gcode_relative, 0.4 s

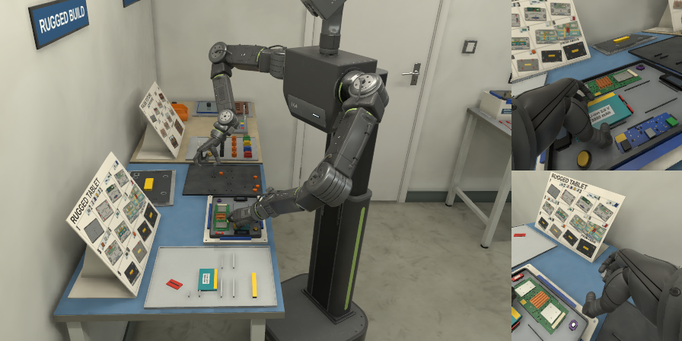R 372 -249 162, 15 43 -89, 95 -30 1, 26, tips 14 13 91, 13 66 92, 6 37 63, -8 34 55, -18 33 50. L 339 -52 20, -22 -46 -86, -86 51 -5, 32, tips 15 -10 93, 13 -70 92, 6 -38 52, -8 -36 47, -18 -35 43. Base. Camera 993 1017 875, -49 -74 -46, -84 54 3

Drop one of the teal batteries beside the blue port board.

T1 G91 G1 X0.0 Y0.3 Z0.1 A0.0 B0.0 C0.0 S26.2
T2 G91 G1 X-4.0 Y-0.9 Z-0.6 A0.0 B0.0 C0.0 S16.6
T2 M100 (thumb) -1.5 0.3 -0.1
